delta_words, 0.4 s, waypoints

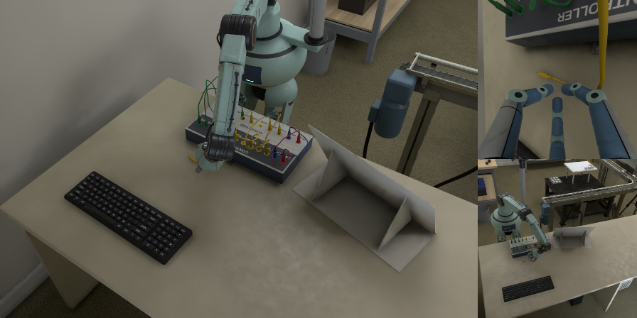R -122 1093 1057, -26 80 54, 37 59 -71, 16, tips 0 -16 147, 14 8 147, -14 8 147. Base. Camera 1147, 0 71 70, 100 0 0

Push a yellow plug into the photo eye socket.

R left 8 down 5 away 12 tipaway 1 ccw 6 tipleft 1 open 1t500499499i500500499m500500499 B500500500
